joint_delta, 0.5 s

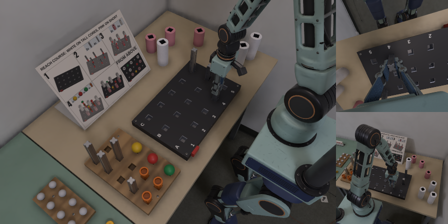R joints 14 21 -5 139 6 19 -24, 329 -97 101, 1 0 -100, -1 100 0, 19. Torso joints 400. Camera 84 574 929, 33 -46 -82, -80 -59 0

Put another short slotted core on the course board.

R505515505500504484496481
